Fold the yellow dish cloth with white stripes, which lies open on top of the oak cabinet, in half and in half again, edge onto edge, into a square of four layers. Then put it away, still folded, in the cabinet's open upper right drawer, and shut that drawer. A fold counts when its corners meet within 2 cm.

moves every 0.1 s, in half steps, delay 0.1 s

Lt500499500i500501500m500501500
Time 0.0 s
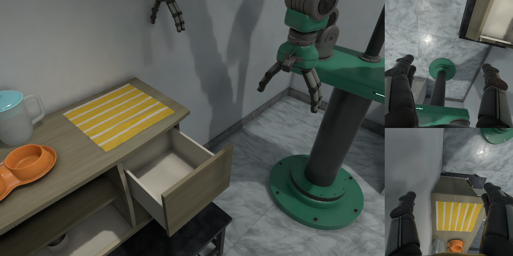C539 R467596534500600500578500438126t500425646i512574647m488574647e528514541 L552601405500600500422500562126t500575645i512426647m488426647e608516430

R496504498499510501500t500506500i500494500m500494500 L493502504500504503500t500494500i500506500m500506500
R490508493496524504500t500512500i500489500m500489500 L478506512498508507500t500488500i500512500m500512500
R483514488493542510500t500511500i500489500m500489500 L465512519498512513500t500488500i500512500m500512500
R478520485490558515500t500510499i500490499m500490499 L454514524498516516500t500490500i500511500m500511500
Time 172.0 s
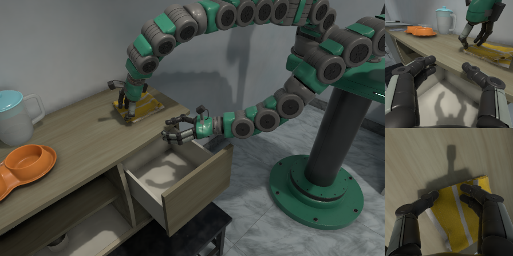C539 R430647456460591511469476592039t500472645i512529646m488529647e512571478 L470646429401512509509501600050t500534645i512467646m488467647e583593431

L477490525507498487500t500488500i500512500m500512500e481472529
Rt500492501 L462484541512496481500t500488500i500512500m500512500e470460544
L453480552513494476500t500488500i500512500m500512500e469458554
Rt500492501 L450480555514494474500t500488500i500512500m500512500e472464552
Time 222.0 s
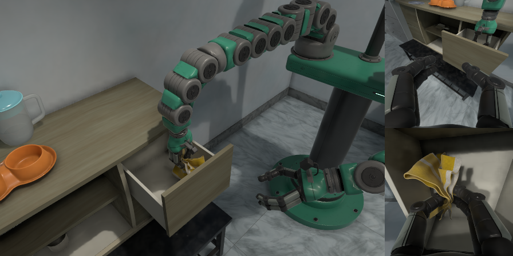C539 R481681422506600505426508433000t500492647i512505648m488505648e522591458 L535646366410539519521501598050t500534646i512467646m488467647e629573383

R479524481490500510500
R478524480491500511500
R479524481493500510500
R479524481490500510500
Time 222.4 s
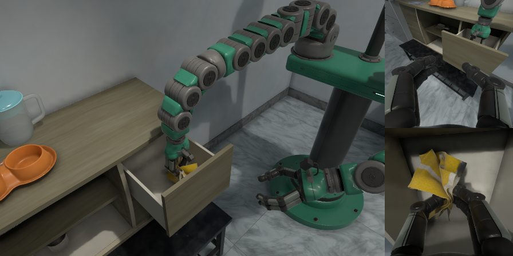C539 R476686418499600499426499433000t500492647i512505648m488505648e522595458 L535646366410539519521501598050t500534646i512467646m488467647e629573383

R481526482490500510500
R481526482493500510500
R482526484493500510500
R488520487493500507500
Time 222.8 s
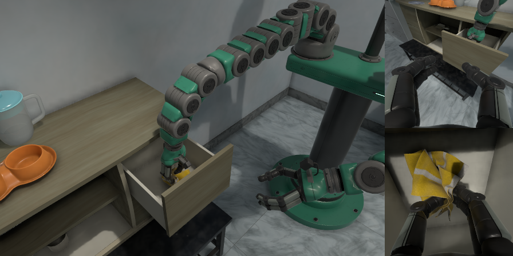C539 R472692414493600494426490433000t500492647i512505648m488505648e522601458 L535646366410539519521501598050t500534646i512467646m488467647e629573383

R492510491496500504500
R497504497
R500502500499500501500
hold
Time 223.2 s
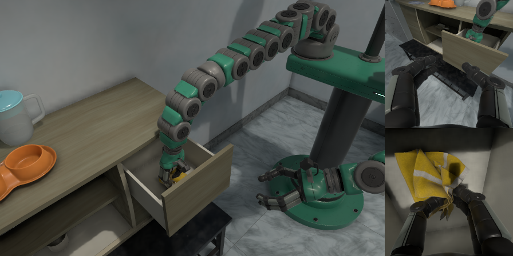C539 R470694413490599491427487433000t500492647i512505648m488505648e522604458 L535646366410539519521501598050t500534646i512467646m488467647e629573383

hold
hold
hold
hold
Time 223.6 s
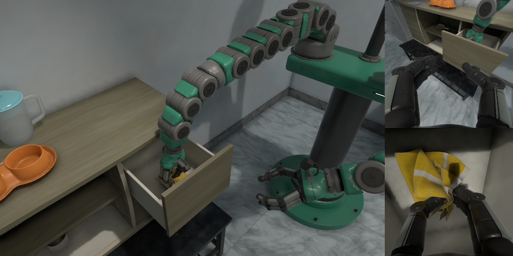C539 R470694413490599491427486434000t500492647i512505648m488505648e522603458 L535646366410539519521501598050t500534646i512467646m488467647e629573383

hold
hold
Ri500504500
hold
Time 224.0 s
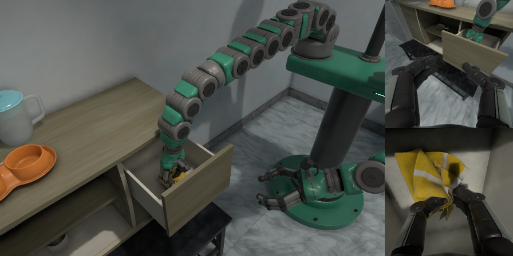C539 R470694413490599491427486434000t500492647i512505648m488505648e522603458 L535646366410539519521501598050t500534646i512467646m488467647e629573383

Ri500504500
Ri500504500
Ri500504499
Ri500504499
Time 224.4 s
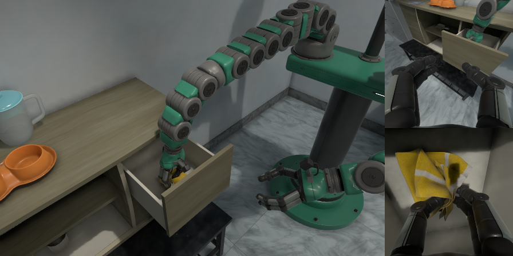C539 R470694413490599491427486434000t500493646i512511648m488505648e522603458 L535646366410539519521501598050t500534646i512467646m488467647e629573383

Ri500504499
Ri500504499
Ri500504499
Ri500504499
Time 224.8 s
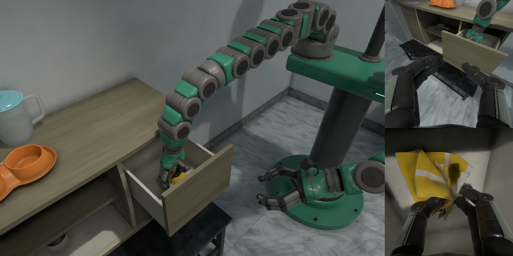C539 R470694413490599491427486434000t500494646i512515647m488506648e522603458 L535646366410539519521501598050t500534646i512467646m488467647e629573383

Ri500505500
Ri500506501
Ri500507501
R503494503501496499500i500506500
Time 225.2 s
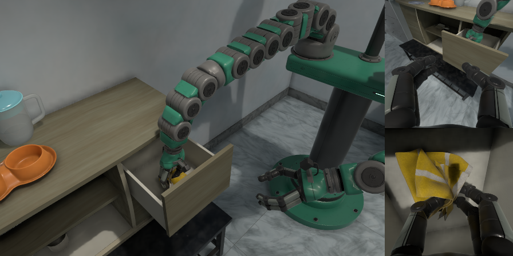C539 R470694413490599491427486434002t500494646i512521647m488506648e522603458 L535646366410539519521501598050t500534646i512467646m488467647e629573383

R508486509504490499500i500506500
R514476515507482496500i500506500
R519470518507476493500i500507500
R522468520509476492500i500507500
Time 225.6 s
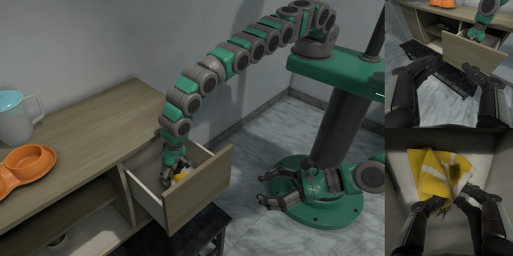C539 R472690415492599493433490426006t500494646i512528647m488506648e522599458 L535646366410539519521501598050t500534646i512467646m488467647e629573383

R522466520510476490500i500507500
R522464520512476489500i500507500
R521466519512478486500
R523466519513478485500
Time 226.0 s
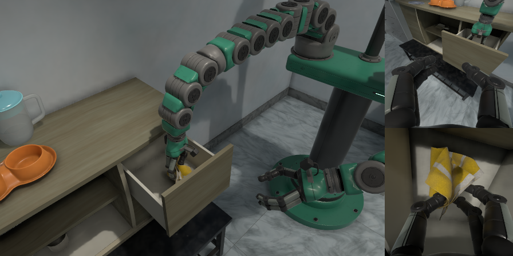C539 R477682419499600499447499415010t500494646i512536647m488506648e522591459 L535646366410539519521501598050t500534646i512467646m488467647e629573383

R521466519512478486500
R515462516509478489500
R514462515507480487500
R511462509505482490500
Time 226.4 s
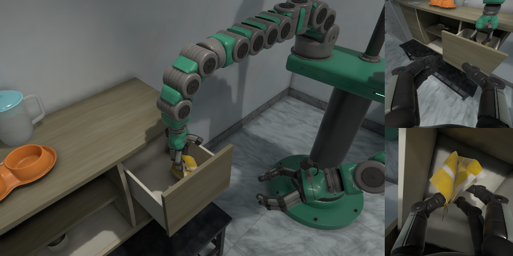C539 R481675423507599507462509408011t500494646i512538647m488506648e521589460 L535646366410539519521501598050t500534646i512467646m488467647e629573383

R508464506504484493500e505500490
R507474504503488494500e507506487
R504484502502492496500
R501492501
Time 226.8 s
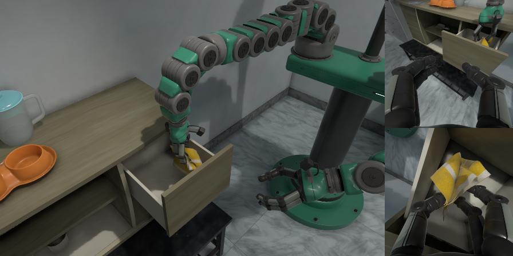C539 R483668424511599510472513405010t500494646i512538647m488506648e522589459 L535646366410539519521501598050t500534646i512467646m488467647e629573383

hold
R499500501 L500500500
hold
R500502500 L500500500
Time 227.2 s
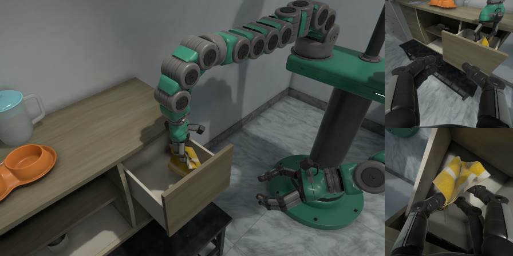C539 R483667425512599510474513404011t500494646i512538647m488506648e522590458 L535646366410539519521501598050t500534646i512467646m488467647e629573383

hold
hold
hold
hold
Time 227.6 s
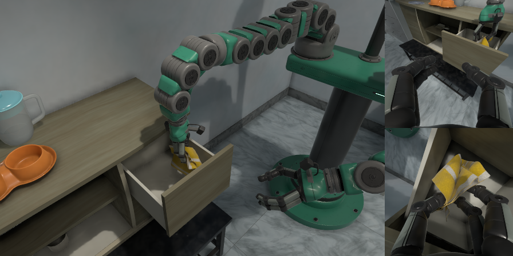C539 R483668425512599510473513404010t500494646i512538647m488506648e522590458 L535646366410539519521501598050t500534646i512467646m488467647e629573383

hold
hold
hold
hold
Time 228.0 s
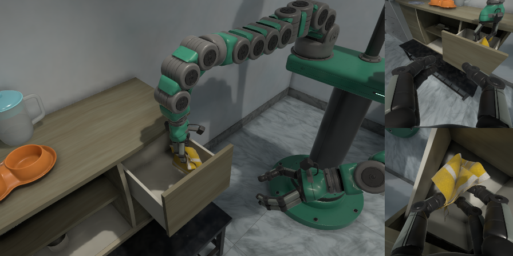C539 R483668425512599510473513405010t500494646i512538647m488506648e522590458 L535646366410539519521501598050t500534646i512467646m488467647e629573383

hold
hold
hold
hold
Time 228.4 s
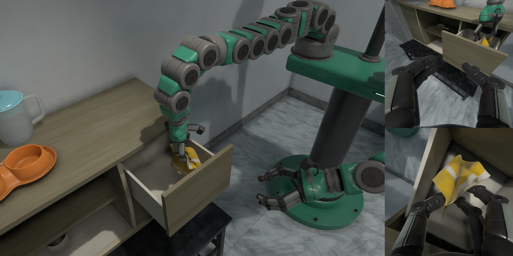C539 R483668425512599510473513405010t500494646i512538647m488506648e522590458 L535646366410539519521501598050t500534646i512467646m488467647e629573383

hold
hold
hold
hold
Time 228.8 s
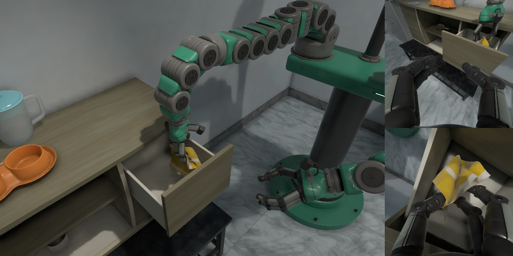C539 R483668425512599510473513405010t500494646i512538647m488506648e522590458 L535646366410539519521501598050t500534646i512467646m488467647e629573383

hold
hold
hold
hold
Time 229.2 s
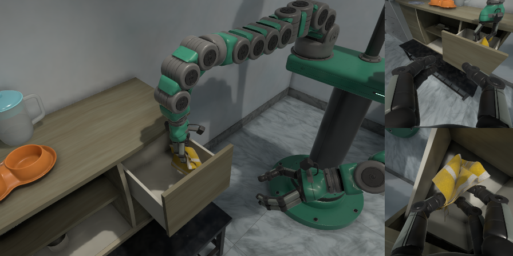C539 R483668425512599510473513405010t500494646i512538647m488506648e522590458 L535646366410539519521501598050t500534646i512467646m488467647e629573383

hold
hold
hold
hold
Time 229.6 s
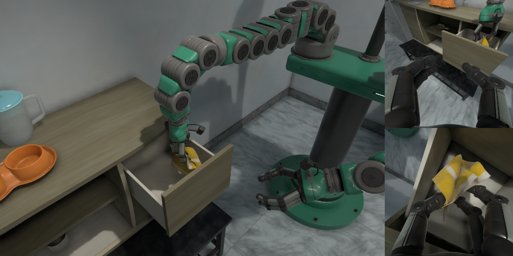C539 R483668425512599510473513405010t500494646i512538647m488506648e522590458 L535646366410539519521501598050t500534646i512467646m488467647e629573383

hold
hold
hold
hold
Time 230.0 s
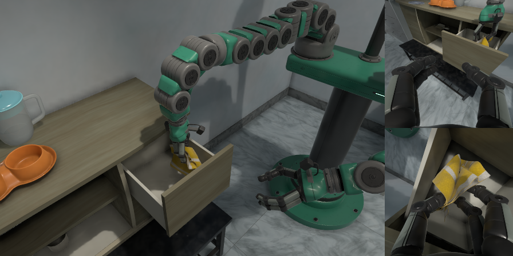C539 R483668425512599510473513405010t500494646i512538647m488506648e522590458 L535646366410539519521501598050t500534646i512467646m488467647e629573383

hold
hold
hold
hold
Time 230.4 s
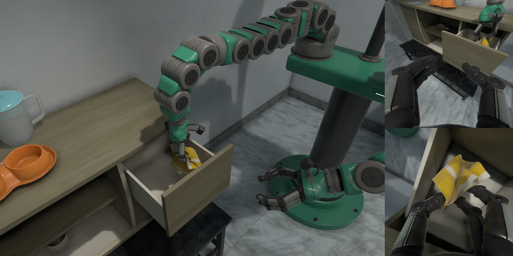C539 R483668425512599510473513405010t500494646i512538647m488506648e522590458 L535646366410539519521501598050t500534646i512467646m488467647e629573383

hold
hold
R500498500 L499500501t500499500m500501500
R497492497498502504500 L498498513500498503500t500494500i500506500m500506500
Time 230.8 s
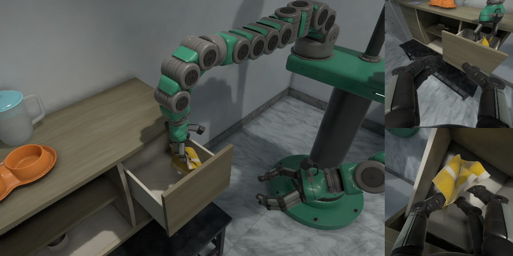C539 R483668425512599510473513405010t500494646i512538647m488506648e522590458 L535646366410539519521501598050t500534646i512467646m488467647e629573383

R495484494496506507500 L496498525501498507500t500488500i500512500m500512500
R492468491490510510500 L493498537501496510500t500488500i500512500m500512500
R489458486485514517500e512406522 L490496545501494513500t500488500i500512500m500513500
R486448485482518519500e522400523 L489494552502496514500t500494500i500505500m500505500e474510557
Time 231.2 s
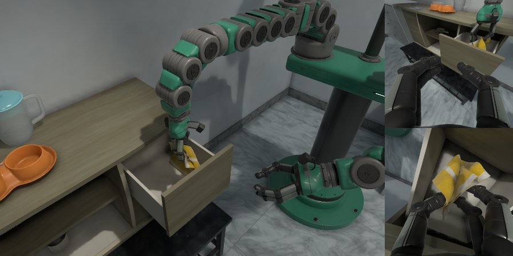C539 R482663423506600505467506406010t500494646i512538647m488506648e523580459 L534646372407533517519502598028t500523646i512477647m488478647e626573388

R488446487482518519500e528408521 L490498553502496514500t500492497i500506498m500506498
R490442487484520515500 L489496555501494516500t500498500i500501500m500502500e469510546
R490438487488522511500 L490496556502494517500t500496500i500504500m500504500e466504534
R489440488490524507500 L488496558502494517500e470506526
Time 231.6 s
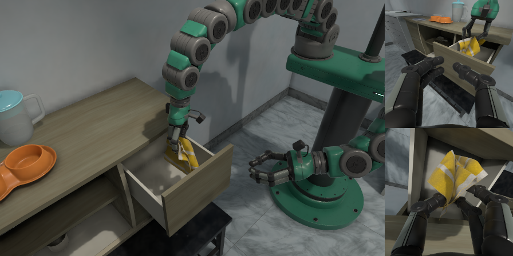C539 R479651420493599493454490412010t500494646i512538647m488506648e528561464 L532644383403522513514502599016t500516645i512483646m488484646e620575400

R495438491491524503500 L487498559502496514500i500504500e472510526
R496440493491522503500 L487498559502496514500t500492497i500506498m500507498e477514525
R495442494491522503500 L486496558502494517500t500500501i500501500m500501500e478518521
R493440496493524501500 L488498558502494517500t500501501i500500501e480522519
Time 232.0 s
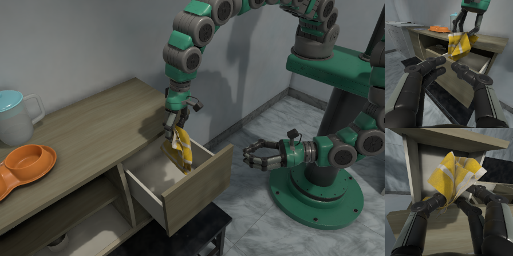C539 R477638417488598488440483422010t500494646i512538647m488506648e531552466 L530643396401511510510502599006t500511644i512488645m488489646e615576406

R495438494494524503500 L490498556502496517500e482524519
R496444493493522504500 L489496552502496514500e484522515
R496452493494518503500 L490496548502496514500e488522511
R496466496496514501500 L493498537501496510500e491520508
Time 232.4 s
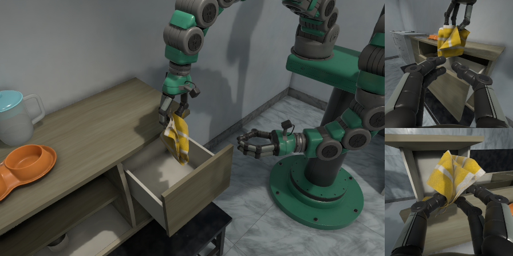C539 R476625416483597485428477434010t500495646i512538647m488506648e534544467 L527642408400500506506501600009t500513646i512487647m488488646e611580410

R497480497497508500500 L495500524501498507500e496516504
R497490500499504501500 L498498513e497510500
L498500504500500503500e500506500
hold
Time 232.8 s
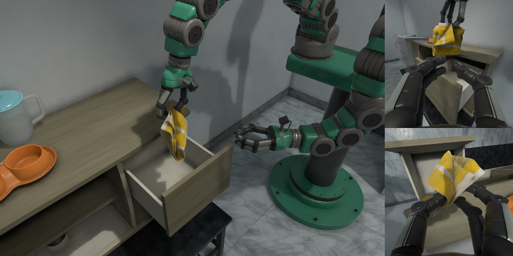C539 R475621416482597484425476439010t500495646i512538647m488506648e535541468 L527642412400495504504501600009t500514646i512487647m488488646e609583411

L500500500
hold
hold
hold
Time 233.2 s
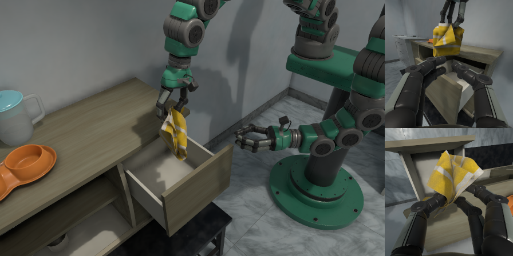C539 R475621416482597484425476439010t500495646i512538647m488506648e535541468 L527642412400495504504501600009t500514646i512487647m488488646e609584411

hold
hold
hold
hold
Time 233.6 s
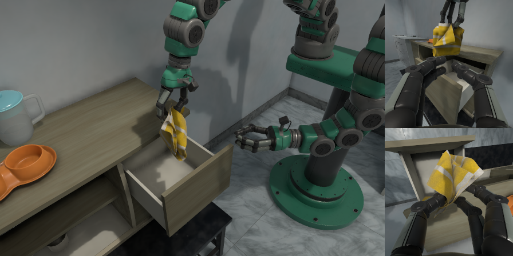C539 R475621416482597484425476439010t500495646i512538647m488506648e535541468 L527642412400495504504501600009t500514646i512487647m488488646e609584411

hold
hold
hold
hold
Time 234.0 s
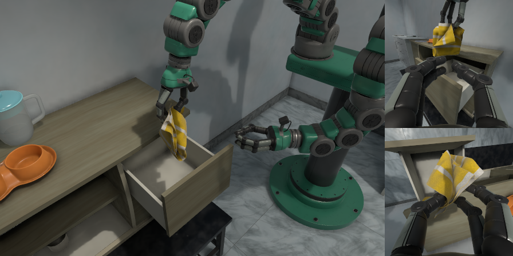C539 R475621416482597484425476439010t500495646i512538647m488506648e535541468 L527642412400495504504501600009t500514646i512487647m488488646e609584411

hold
hold
hold
hold
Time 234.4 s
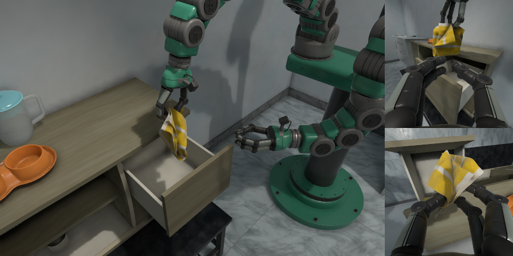C539 R475621416482597484425476439010t500495646i512538647m488506648e535541468 L527642412400495504504501600009t500514646i512487647m488488646e609584411

hold
hold
hold
L483502502t500499500i500502500m500501500e497504494
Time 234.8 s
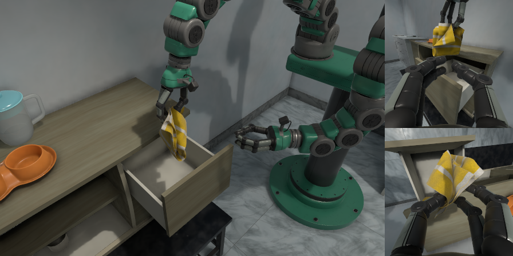C539 R475621416482597484425476439010t500495646i512538647m488506648e535541468 L527642412400495504504501600009t500514646i512487647m488488646e609584411

L464504506t500495500i500506500m500505500e490508490
L446506510e483514494
L432510512t500495500i500506500m500505500e476518501
L425508511t500495500i500505500m500505500e468520513
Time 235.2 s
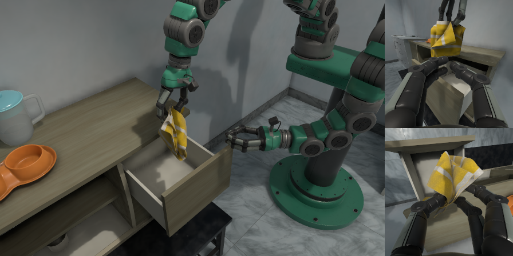C539 R475621416482597484425476439010t500495646i512538647m488506648e535541468 L517643413400494504504501600001t500509646i512491647m488491647e607586410

L426510512t500496498i500504498m500503499e462518527
L425508513t500488494i500510495m500509496
R500500500 L426510512t500479488i500517491m500517492
L433504511t500477487i500518491m500518491
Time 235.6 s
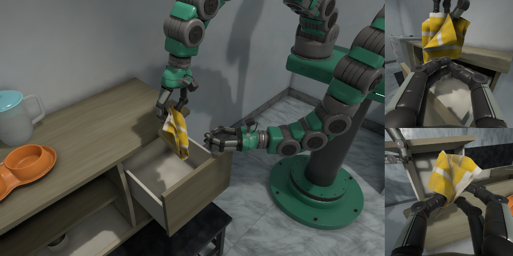C539 R475621416482597484425476439010t500495646i512538647m488506648e535541468 L501645416400494505505501600000t500504644i512497645m488496645e599591414

L443498510t500485492i500513494m500512494
L447498506t500493496i500507497m500506497
L450500503t500499500i500502500m500501500
L453494500t500502501i500499501m500498501
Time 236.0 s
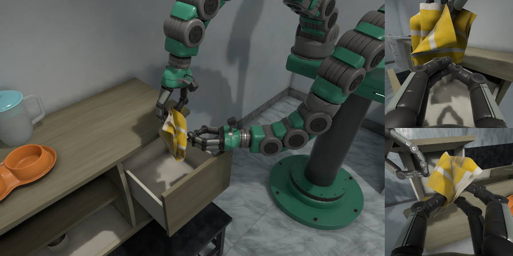C539 R475621416482597484425476439010t500495646i512538647m488506648e535541468 L488645417400494505505501600000t500502644i512498645m488497645e591594420

L459486500i500499500
L475478499
L490470495t500500499
L500468492i500501500
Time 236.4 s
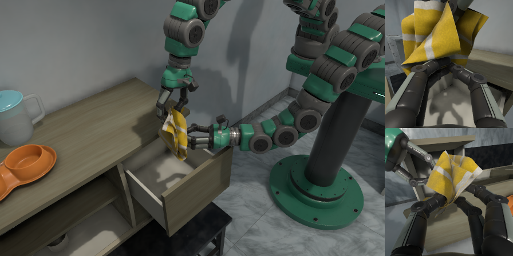C539 R475621416482597484425476439010t500495646i512538647m488506648e535541468 L481642417400494504504501600000t500504644i512496646m488495646e587595423

L505468490t500490494i500509496m500508496
L505470487t500480488i500517491m500516491
L503476483t500476484i500520488m500520488
L503478480t500477485i500520489m500519489
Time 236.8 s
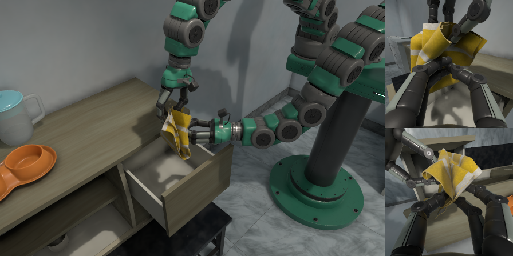C539 R475621416482597484425476439010t500495646i512538647m488506648e535541468 L482635414400494504504501600000t500501642i512498645m488498645e589589422

L505476479t500479486m500518490
L502476479i500518490
L501478477
L498478474
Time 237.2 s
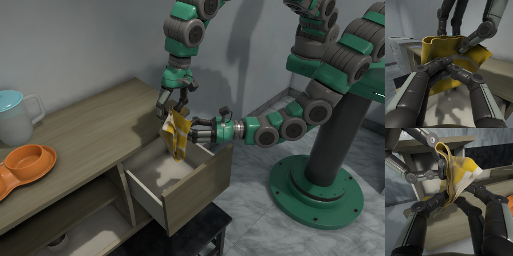C539 R475621416482597484425476439010t500495646i512538647m488506648e535541468 L483630410400495504504501600000t500500642i512500645m488499644e591585418

L495480474
L489482474
L485486476
L484490477
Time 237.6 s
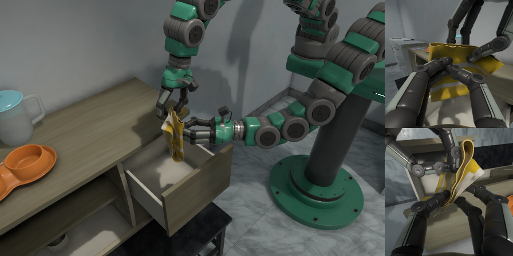C539 R475621416482597484425476439010t500495646i512538647m488506648e535541468 L481626404400494504504501600000t500500642i512500645m488499644e592583415

L482496481
L486498485
L492498491
hold
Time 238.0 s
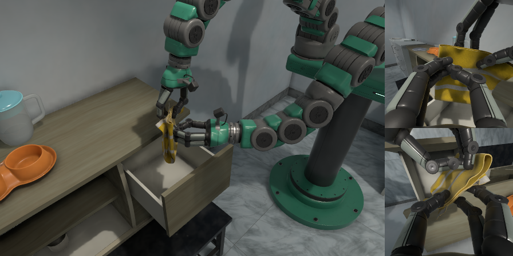C539 R475621416482597484425476439010t500495646i512538647m488506648e535541468 L478625400400495504504501600000t500500642i512500645m488499644e590585414

L499502501
hold
hold
hold
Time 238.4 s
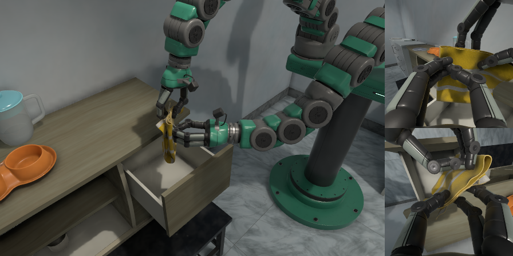C539 R475621416482597484425476439010t500495646i512538647m488506648e535541468 L477625400400495504504501600000t500500642i512500645m488499644e590585414

hold
hold
hold
hold
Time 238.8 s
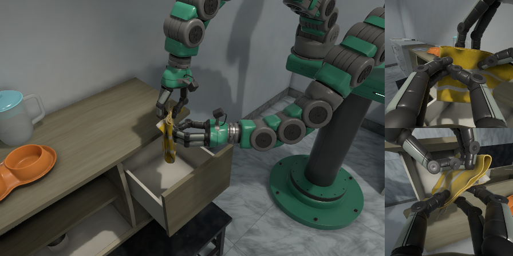C539 R475621416482597484425476439010t500495646i512538647m488506648e535541468 L477625400400495504504501600000t500500642i512500645m488499644e590585414

hold
hold
hold
hold
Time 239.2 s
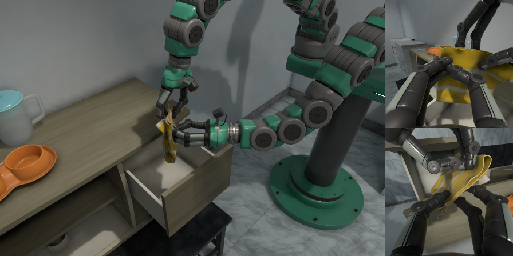C539 R475621416482597484425476439010t500495646i512538647m488506648e535541468 L477625400400495504504501600000t500500642i512500645m488499644e590585414

hold
hold
hold
R500500500497504497500 L508500500t500480487i500517490m500516491
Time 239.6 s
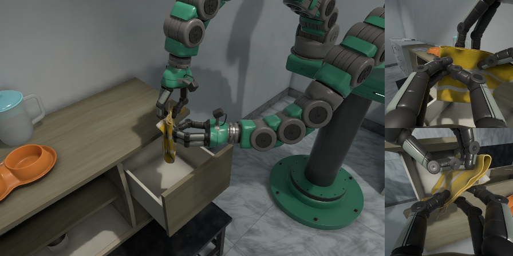C539 R475621416482597484425476439010t500495646i512538647m488506648e535541468 L477625400400495504504501600000t500500642i512500645m488499644e590585414

R500500503496508493500 L517502500t500491494i500507495m500507496
R501498504495512489500 L524502499t500511501i500489500m500490500
R501498504492518486500 L530500499t500521503i500483501m500480502
R500498506491522484500 L534502501t500522504i500482502
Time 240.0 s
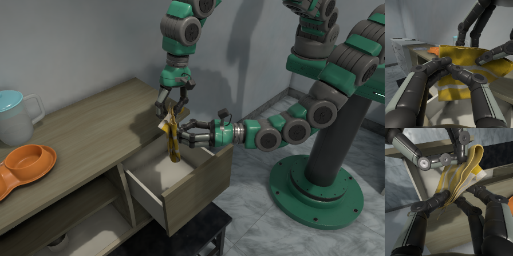C539 R476621416487597482419479445010t500495645i512538647m488506648e533542469 L481625400400495504504501600000t500503641i512496644m488495644e592584413

R501500507489522483500 L537504501t500517503i500485502m500485502
R501500507489522483500 L538502503i500491501m500493501
R500498508489522483500 L541502505
R501498504489522483500 L545510510500502500500
